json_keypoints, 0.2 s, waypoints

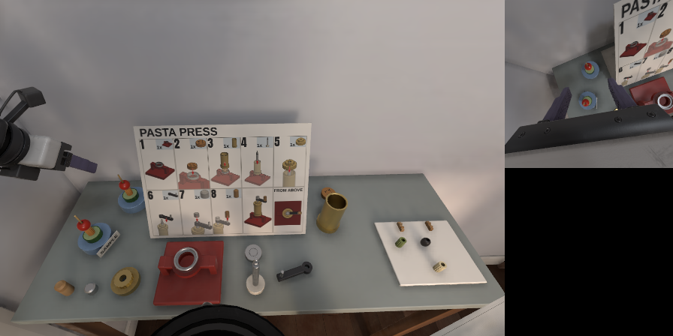R 696 195 1078, 45 -24 -86, -47 -88 0, 69. Base. Camera 245 -28 1437, 64 -24 -73, -35 -94 0
{"arm": {"points": [641.6, 223.4, 1181.5, 716.4, 233.9, 1078.3, 674.7, 155.6, 1078.2]}, "base": [0.0, 0.0, 0.000]}

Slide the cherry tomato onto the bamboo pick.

{"done": true}
